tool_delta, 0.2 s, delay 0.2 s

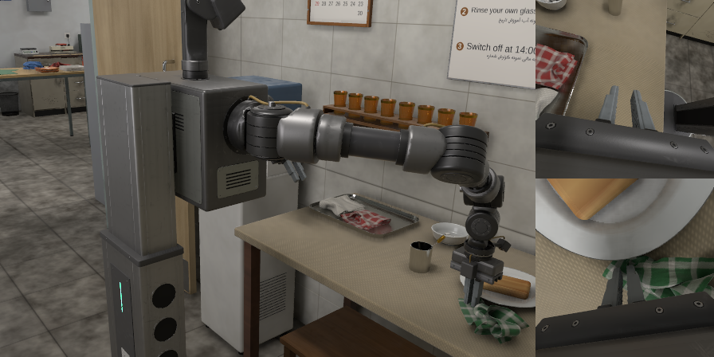R 517 675 1146, 1 100 0, 63 -1 -78, 9. L 110 510 1604, 45 71 -55, -78 0 -63, 21. Base. Camera 689, 1 31 95, 100 -2 0

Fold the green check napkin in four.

R499505503501499500497 L500500501 B500500500
